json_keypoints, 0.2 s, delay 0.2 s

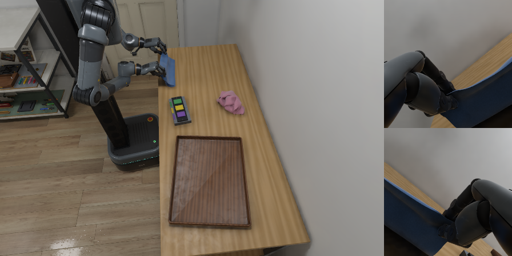R 296 -86 84, 64 -10 -76, 76 -5 65, 0, tips 17 35 123, 24 49 125, 6 48 124, -14 42 56. L 339 112 91, 63 -9 -77, -75 17 -63, 0, tips 16 -35 125, 24 -51 125, 6 -50 125, -14 -43 56. Base. Camera 209 -1118 953, 14 57 -81, 97 -25 -1
{"right": {"points": [219.1, -74.2, 175.5, 288.8, -85.2, 77.9, 304.0, -86.2, 90.9], "thumb": [16.9, 34.8, 123.3], "index": [23.7, 49.4, 124.6], "middle": [5.6, 48.2, 124.0], "ring": [-13.5, 42.4, 56.5]}, "left": {"points": [263.5, 122.2, 183.9, 331.3, 113.5, 84.8, 346.4, 110.0, 97.4], "thumb": [16.0, -35.3, 124.7], "index": [23.8, -51.4, 125.2], "middle": [5.6, -49.9, 125.0], "ring": [-13.6, -43.0, 56.5]}, "base": [0.0, 0.0, 0.000]}

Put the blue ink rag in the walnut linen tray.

{"right": {"points": [220.7, -74.8, 176.9, 290.5, -85.8, 79.4, 305.7, -86.9, 92.4], "thumb": [20.9, 65.7, 109.3], "index": [22.6, 31.8, 116.4], "middle": [5.6, 34.4, 115.4], "ring": [-13.4, 41.9, 56.9]}, "left": {"points": [252.1, 124.2, 175.1, 322.2, 115.0, 77.6, 336.9, 111.5, 90.6], "thumb": [20.9, -72.0, 107.8], "index": [21.8, -31.2, 116.1], "middle": [5.6, -34.4, 115.8], "ring": [-13.5, -43.1, 56.5]}}
